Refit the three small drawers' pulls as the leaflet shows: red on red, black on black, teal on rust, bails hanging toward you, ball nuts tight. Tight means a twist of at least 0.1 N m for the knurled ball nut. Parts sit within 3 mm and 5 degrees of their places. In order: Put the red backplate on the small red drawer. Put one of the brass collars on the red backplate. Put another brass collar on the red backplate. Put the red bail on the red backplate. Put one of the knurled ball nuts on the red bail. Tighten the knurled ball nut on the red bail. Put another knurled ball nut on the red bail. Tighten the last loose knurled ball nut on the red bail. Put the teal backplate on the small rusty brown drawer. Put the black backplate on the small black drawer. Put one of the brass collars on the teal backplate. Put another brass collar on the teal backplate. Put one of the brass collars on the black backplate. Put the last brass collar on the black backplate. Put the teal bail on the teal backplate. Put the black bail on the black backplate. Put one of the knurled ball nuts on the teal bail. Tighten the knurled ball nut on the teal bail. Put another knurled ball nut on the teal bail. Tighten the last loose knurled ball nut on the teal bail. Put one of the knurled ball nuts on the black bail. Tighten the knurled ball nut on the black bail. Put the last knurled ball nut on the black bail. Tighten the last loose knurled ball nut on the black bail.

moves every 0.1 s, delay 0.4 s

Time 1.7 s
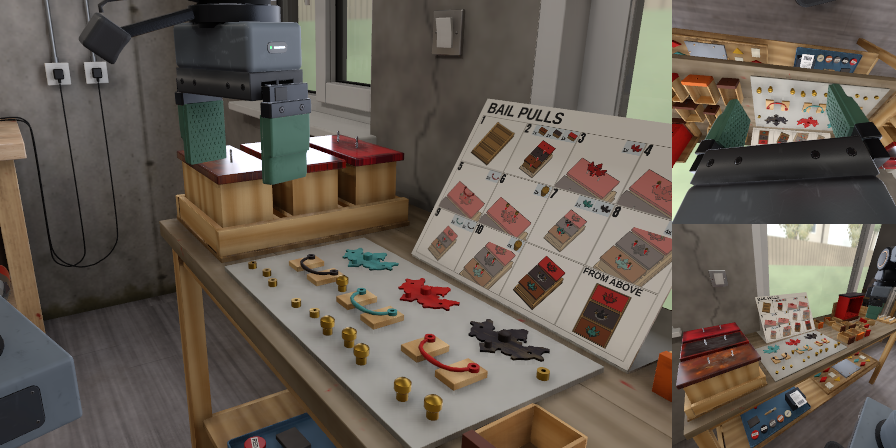C518 R476527370500600500428500569094e393464385

hold
R500498500
R500492500e500492500
R500485500e500484500
R500479500e500479500
R500474500e499479500
R500473500e499479500
R500477500e500479500
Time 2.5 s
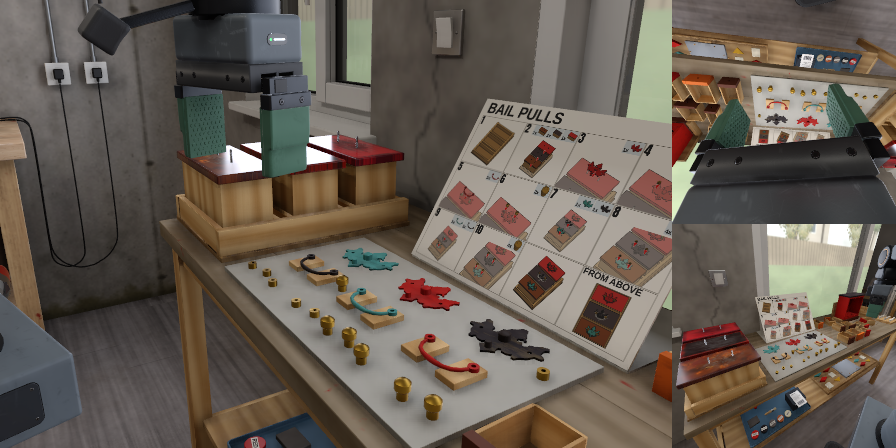C518 R476525370500600500428500569094e393463385

R500480500e500479500
R500480500e500479500
R500479500e500479500
R500478500e500479500
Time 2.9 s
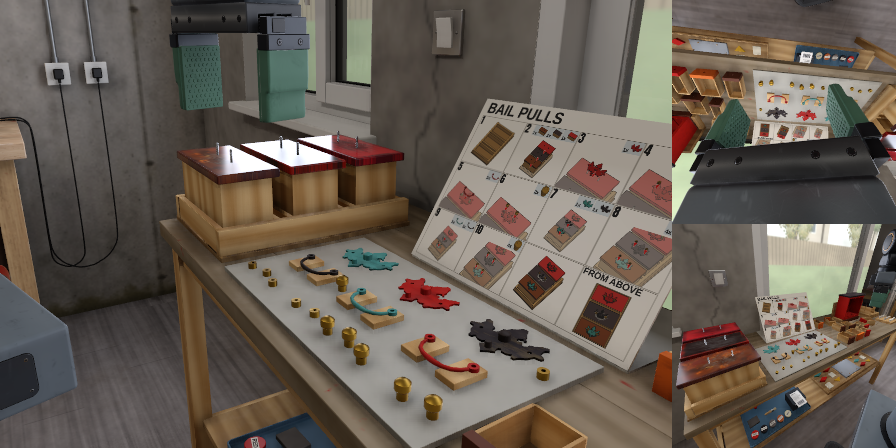C518 R476514370500600500428500569094e393454385

R500480500e500479500
R500480500e500478500
R500483500e501478500
R500488500e501482500
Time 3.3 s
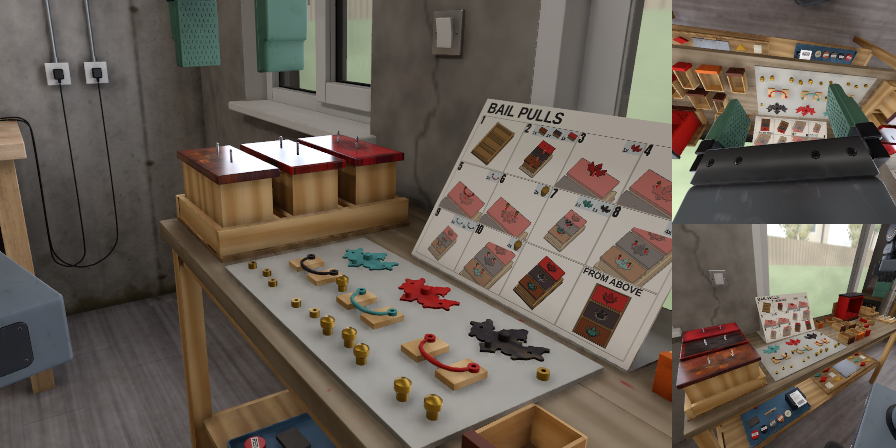C518 R476505370500600500428500569094e393445385

hold
hold
hold
hold
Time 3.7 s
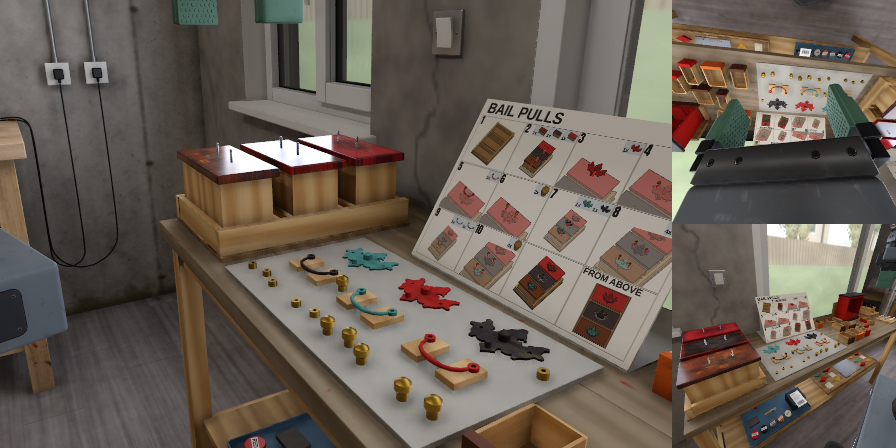C518 R476497370500600500428500569094e393436385

hold
B498500502
B490500512
B478499530
R499499499 B464498548
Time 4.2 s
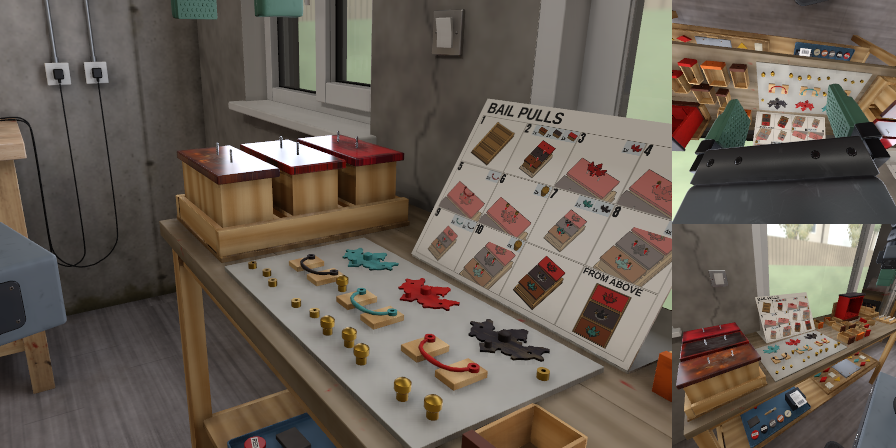C518 R475497370500600500428500569094e393434385

B455497560
R499500500 B450497564
B449497566
B453497559
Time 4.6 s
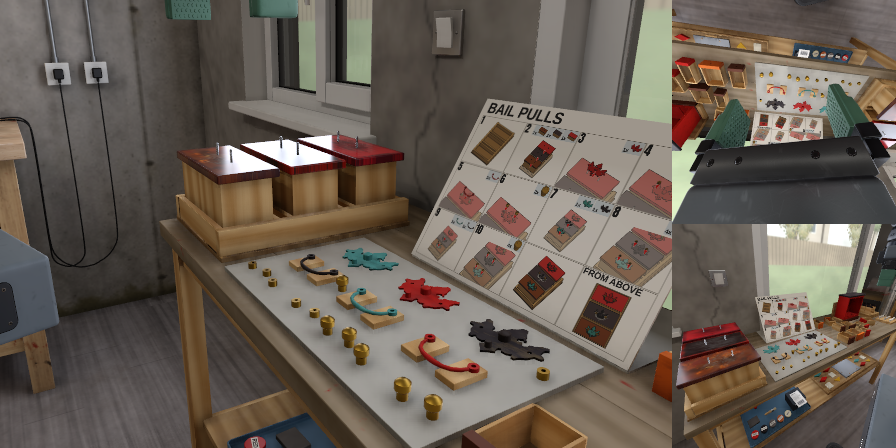C518 R473497371500600500425500567094e390434383

B463498547
B476499529
R502501501 B491500512
B507500506
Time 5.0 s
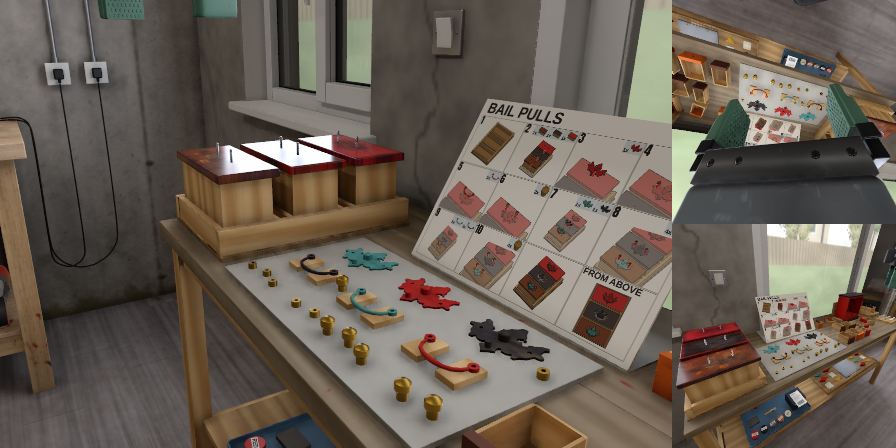C518 R462497373500600500416500554094e376434370

B523500510
R501500502 B537500520
B549501529
B558502533
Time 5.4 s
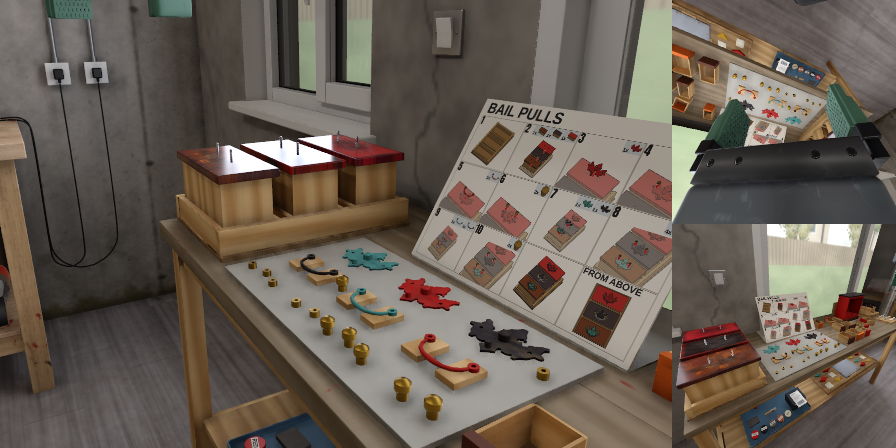C518 R452497373500600500410500543094e369434362

B561502534
R500500501 B561502532
B558502530
B549501524
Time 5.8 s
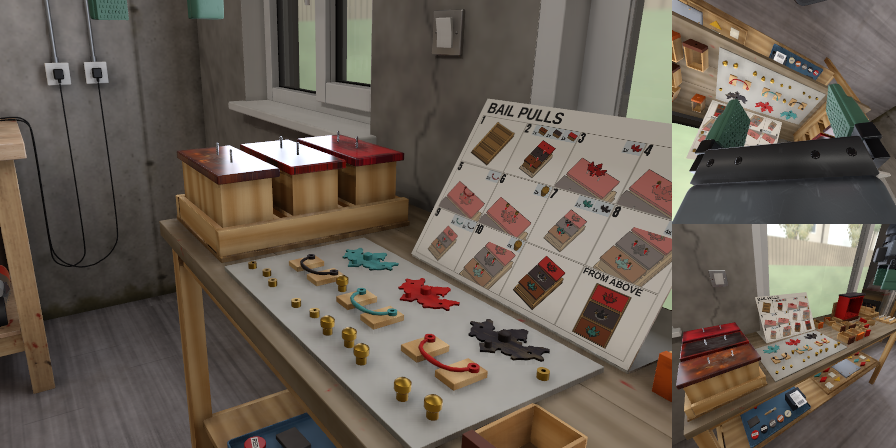C518 R457497389500600500408500539094e375434375

B538501518
B524500511
B510500503
B505500491
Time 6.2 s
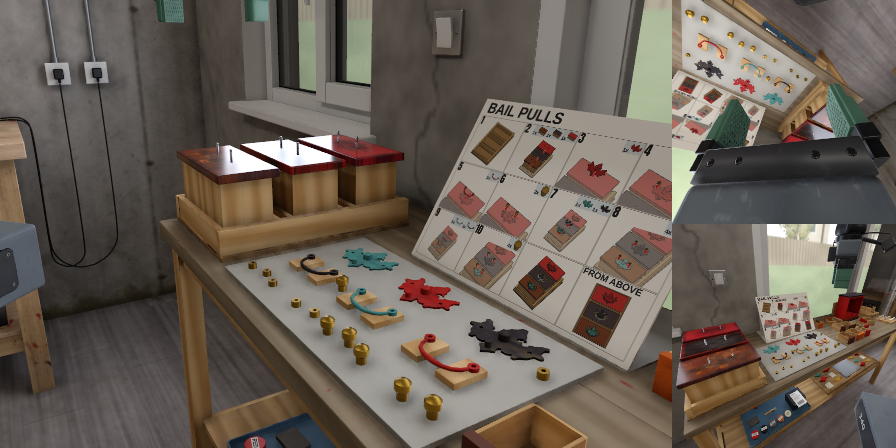C518 R463497423500600500405500530094e382434400

B507500479
R501500501 B514500464
R501500501 B519499452
R501500499 B523499442
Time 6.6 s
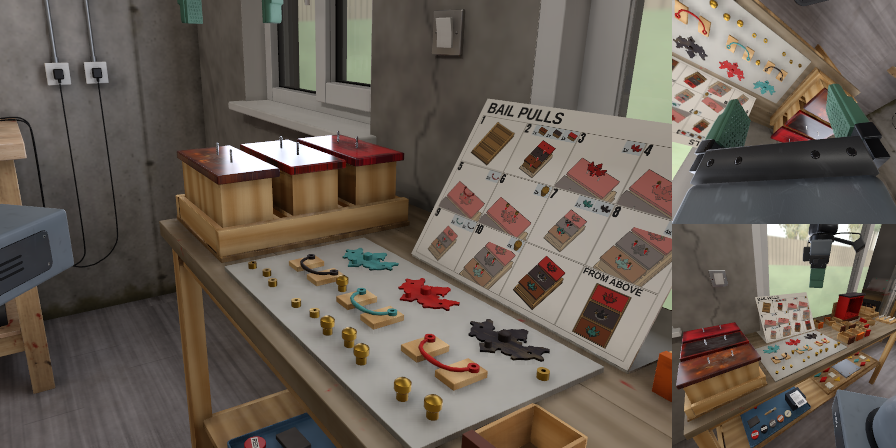C518 R464497437500600500404500527094e384434411

B526499434
B529498428
B531498422
B532498421
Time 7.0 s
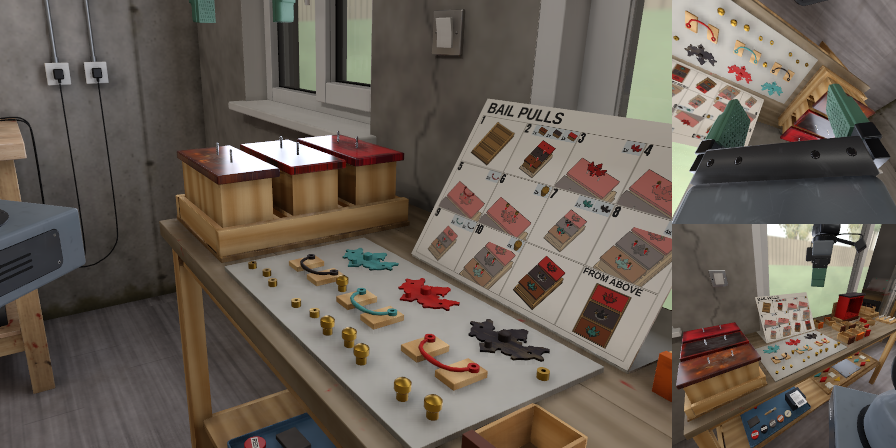C518 R468497434500600500406500533094e388434415

R500500499 B532498422
B531498422
B529498428
B526498435
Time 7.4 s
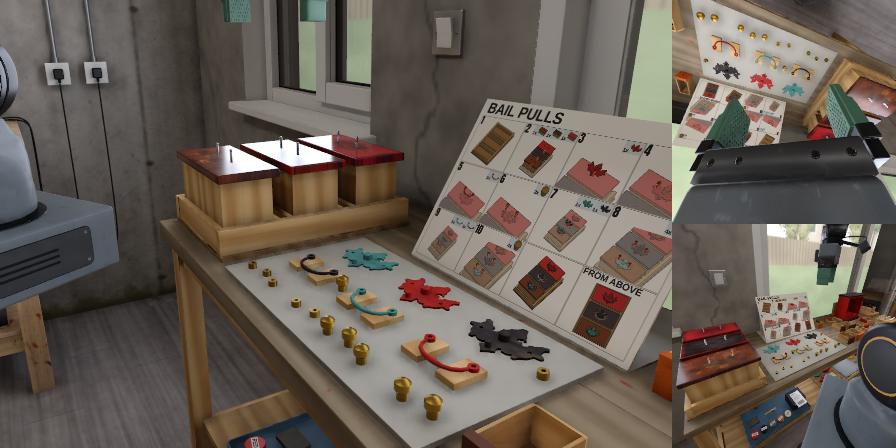C518 R479497423500600500416500554094e396434422

B523498444
B519499455
B514499467
R500500501 B509499480
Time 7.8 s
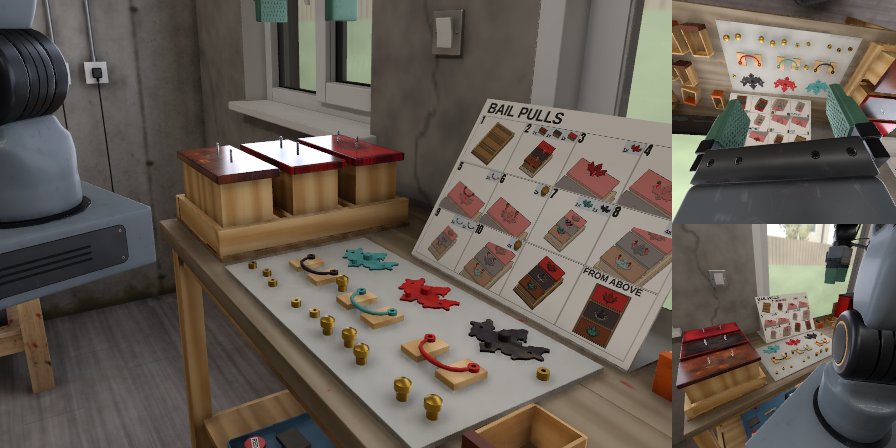C518 R488497410500600500430500571094e406434428

hold
R500500501
hold
hold
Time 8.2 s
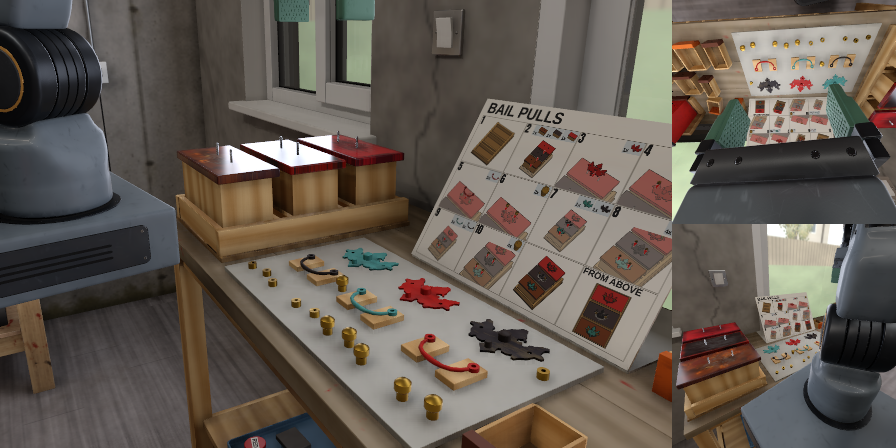C518 R492497402500600500440500580094e413434430

hold
R503506504500500500460 B500500500
R506515508500501500460
R513528515500502500460
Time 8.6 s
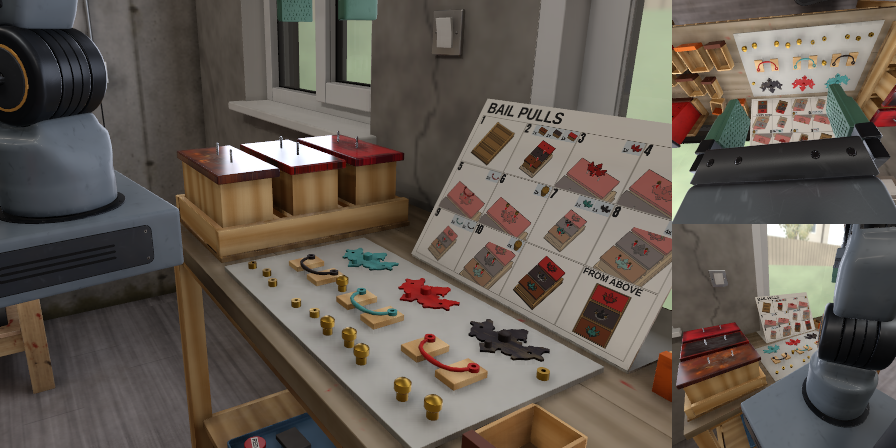C518 R493497401500600500441500581094e414434431

R518538521500503500460
R522545526500503500460
R525549529500503500460
R526552531500503500500
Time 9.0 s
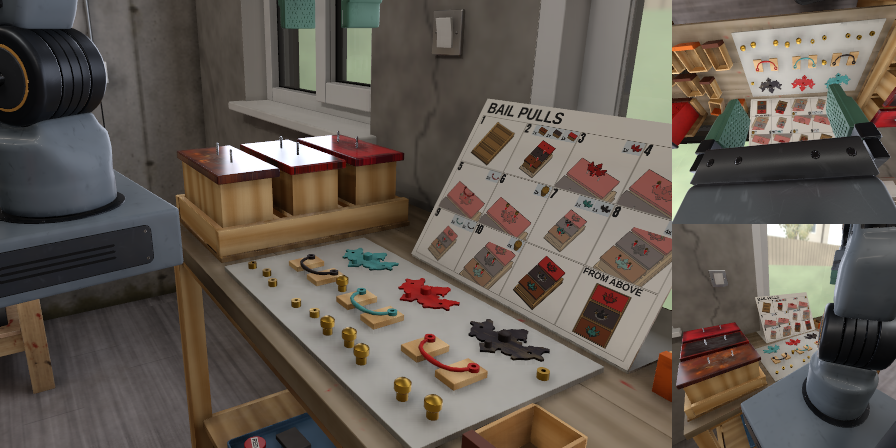C518 R494500403500600500442500581090e415434431

R526552532500504499500
R525553532500504499500
R524553531501504499500
R523554530501503499500
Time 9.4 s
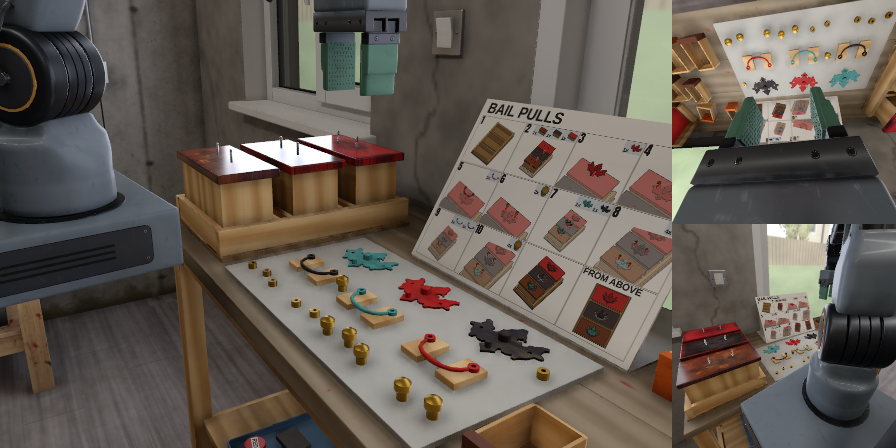C518 R501515411500600500445500583058e426436430

R523555529500503499500
R523555530500504500500
R523553529500504500500
R521551526500503499500
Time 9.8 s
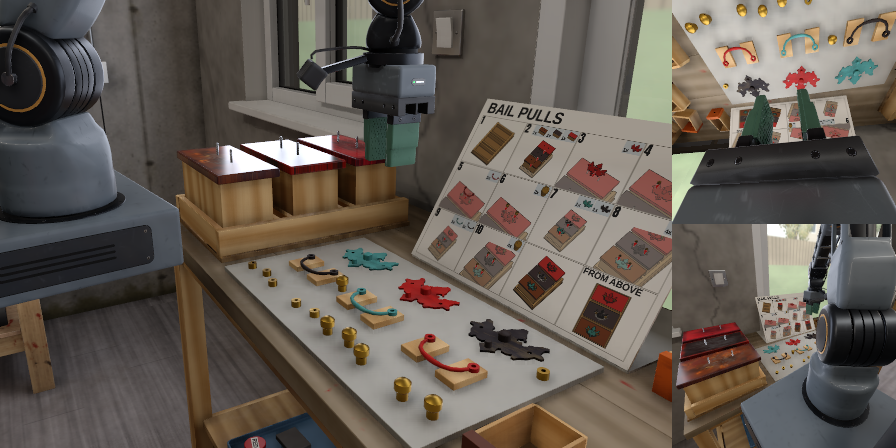C518 R513540426499600500450500587032e443443431

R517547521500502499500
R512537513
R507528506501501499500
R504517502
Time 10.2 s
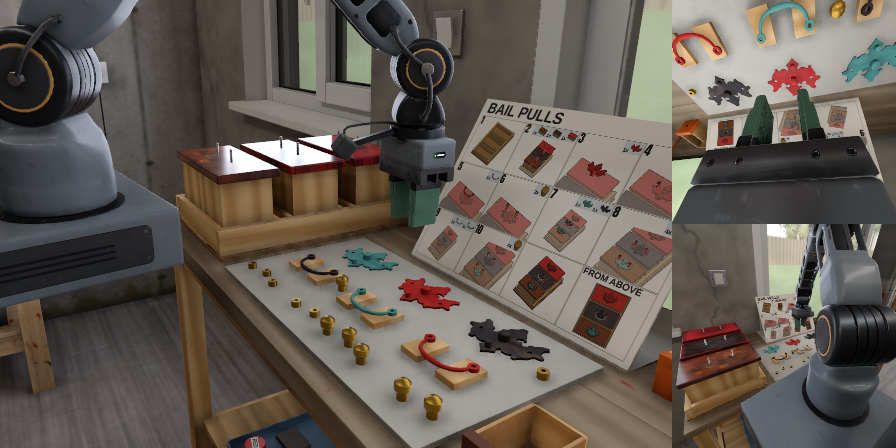C518 R523563438499600500455500589032e461456436

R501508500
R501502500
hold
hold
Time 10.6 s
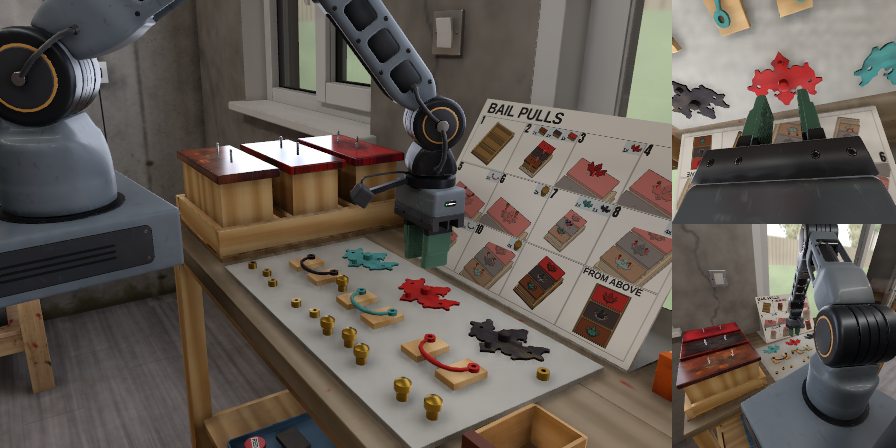C518 R528578444499600499456500590032e470468439

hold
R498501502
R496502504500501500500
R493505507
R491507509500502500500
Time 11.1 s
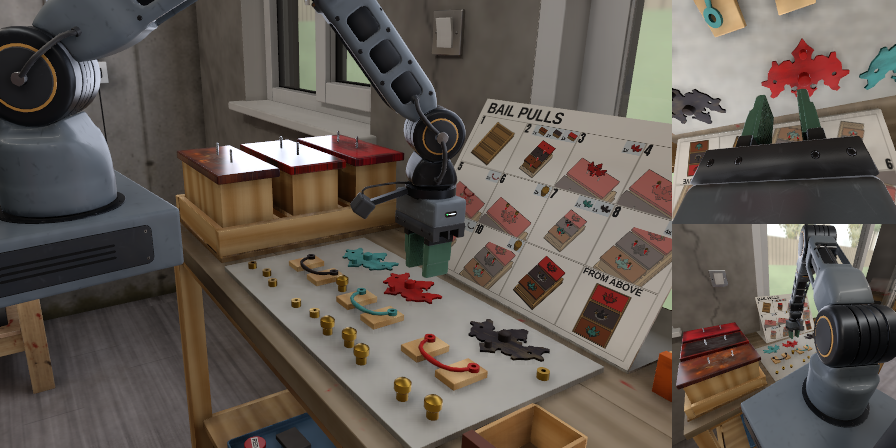C518 R529582444500600500457500590032e471469439

R491510510
R493513508500501500500
R495515505
R498514503
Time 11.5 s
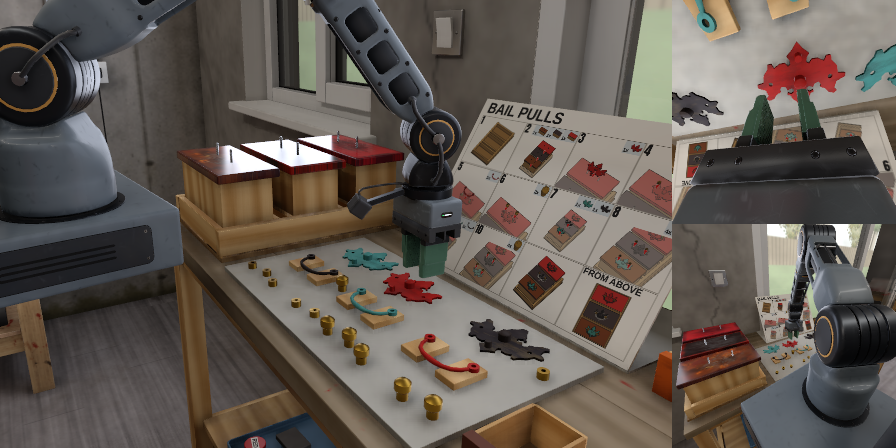C518 R528582445500600500458500591032e471469440

R500510501
R500506500
R499503500
hold
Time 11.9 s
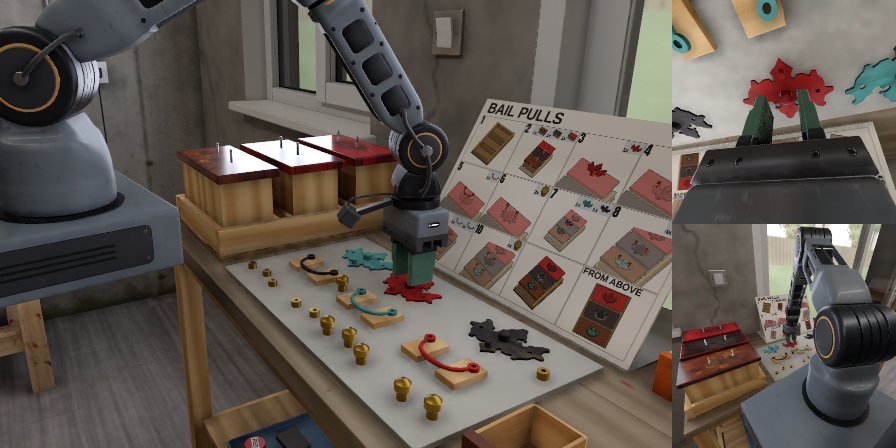C518 R524588449500600500459500591032e472471442

R500500500
R500500500500501500468
hold
hold
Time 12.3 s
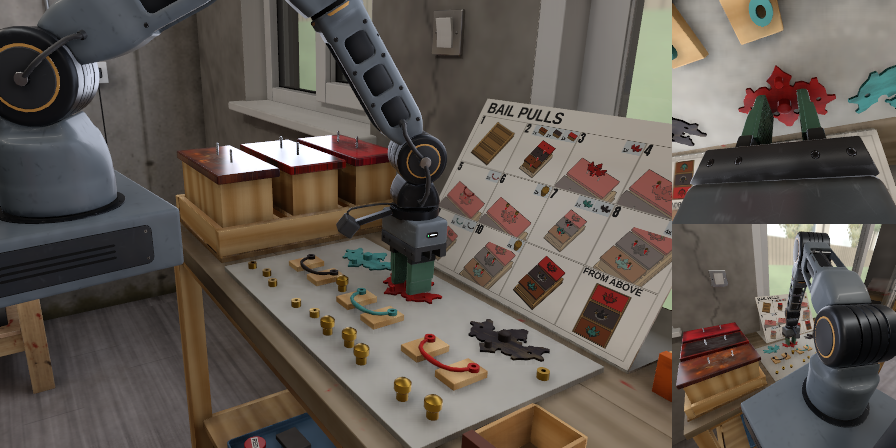C518 R524591449500600500459500591032e473473443

hold
hold
hold
hold
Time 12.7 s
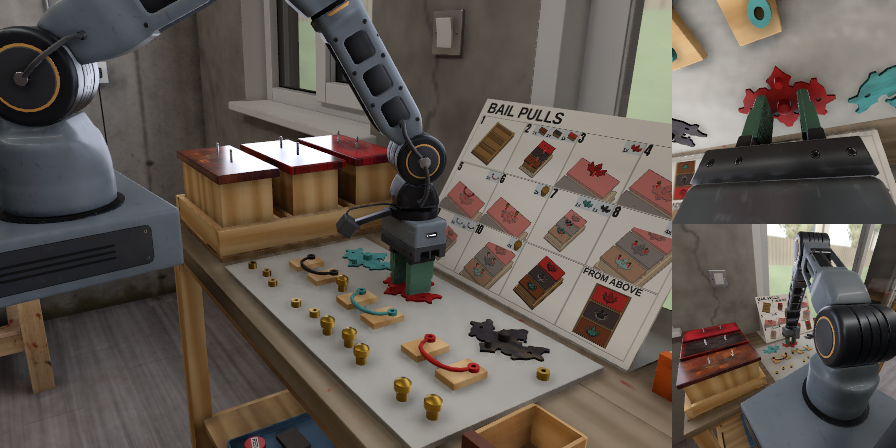C518 R524591449500600500460500592032e473473443

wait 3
R500496500
R500491500
R499482504
R498474511500499500500
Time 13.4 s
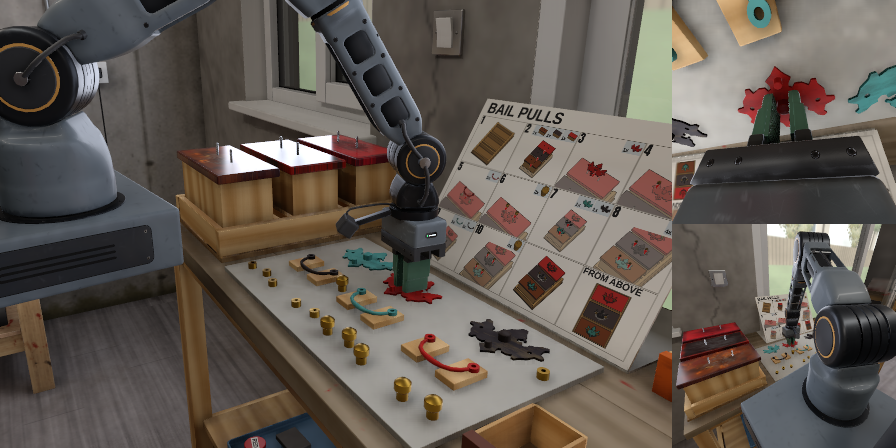C518 R524591449500600500460500592015e473473443

R495464522
R492460531
R492459540500499500500
R492459545500498501500
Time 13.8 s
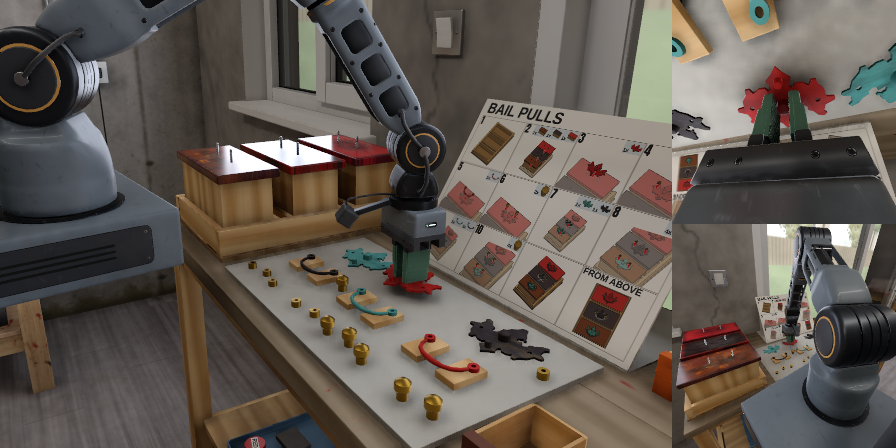C518 R524586450500600500460500592015e472470443

R491458547
R490456547500499500500
R490456548500498500500
R490458549
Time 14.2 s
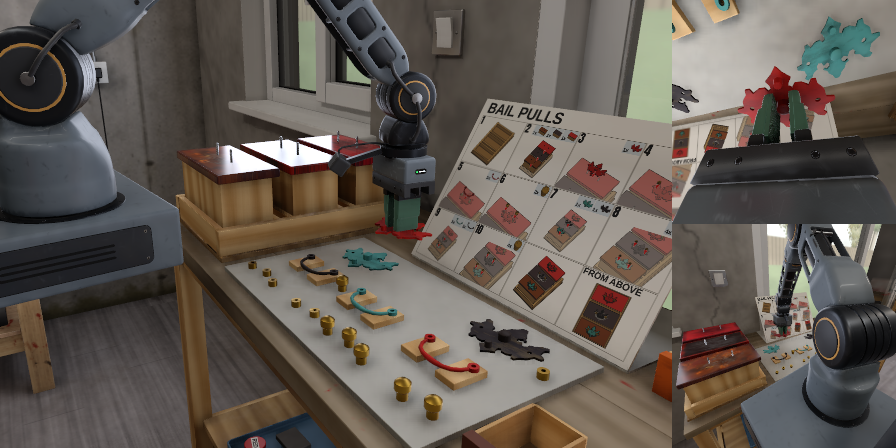C518 R521571462501600500459500591015e463461448

R490463551
R489469552501499500500
R488477557501498500500
R488485560500498500500
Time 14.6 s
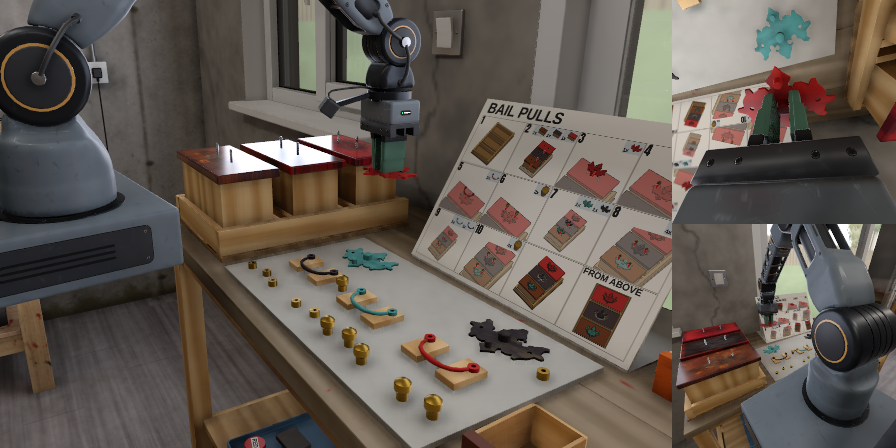C518 R517551484500600499456501590015e454454455

R488492563500498500500
R487496562
R487499563501499500500
R488500561501498500500
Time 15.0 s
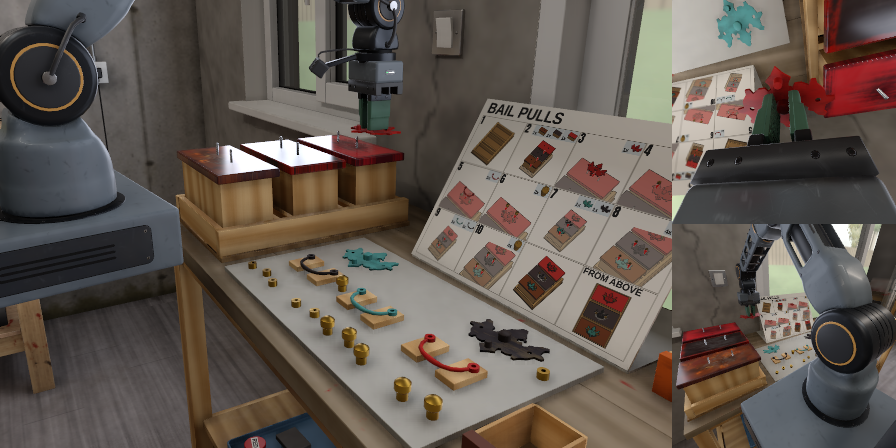C518 R513539507500600500455500589015e449453462

R490502557
R491503549500499500500
R493505536500499500500
R496506523
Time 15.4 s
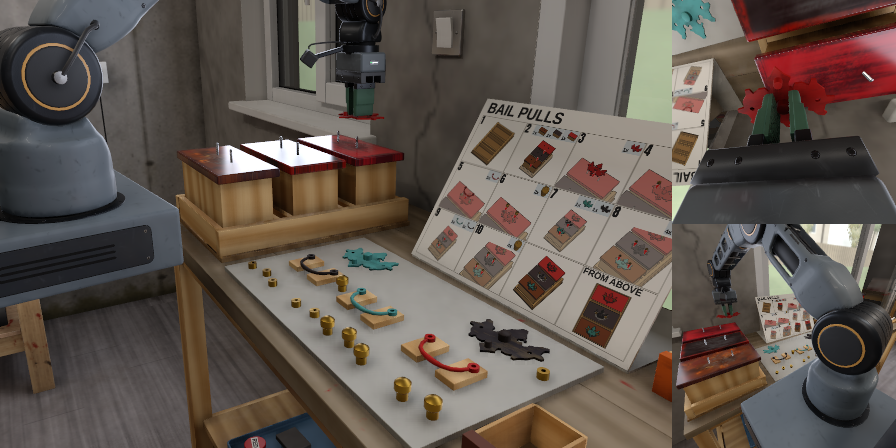C518 R508538533500600500453500588015e449461475

R498506510
R499505503
R500504500
hold
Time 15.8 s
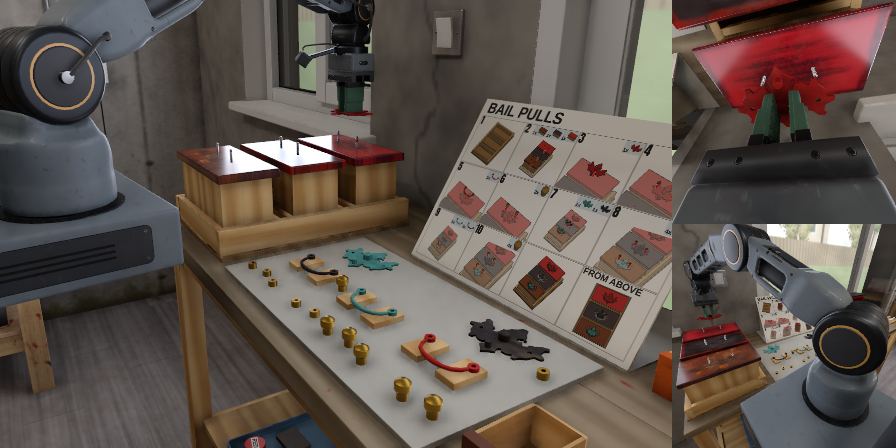C518 R504539552500600499451501587015e450475487

R500502500
hold
R500500500
hold
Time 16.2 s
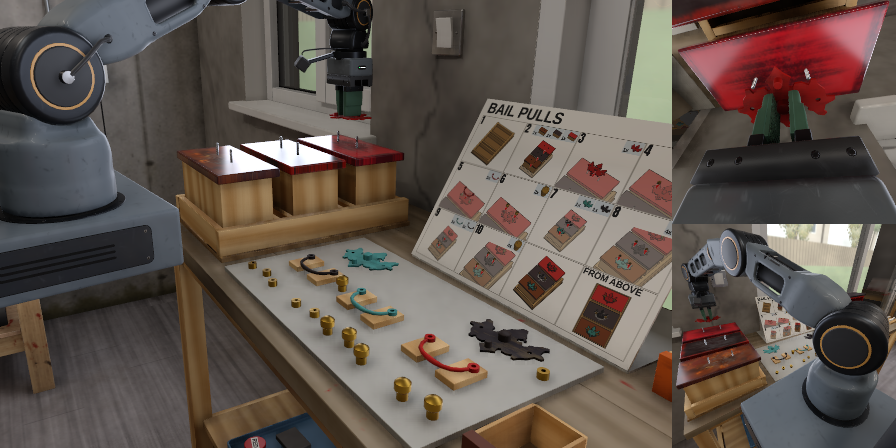C518 R504541553500600500451500587015e451478489

hold
R500501499
R499502498
R499504497
R499504497
R499505497
